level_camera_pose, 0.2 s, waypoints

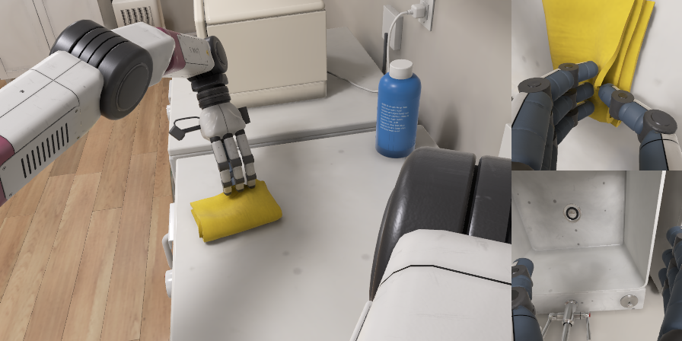R 66 354 104, 0 100 0, -11 0 99, 126, tips 0 -75 145, 23 74 147, 0 74 147, -23 74 147. L -87 555 736, 19 83 -52, -28 56 78, 3, tips 0 11 144, 23 -8 147, 0 -10 147, -23 -8 147. Camera 901, -6 58 81, 100 9 0
R516589276500600500489500599126t500500500i500500500m500500500r500500500 L478639434519583448472556578003t500500500i500500500m500500500r500500500

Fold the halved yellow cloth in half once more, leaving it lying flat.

L478639434519583448472556578007t500504501i500495500m500496500r500495500
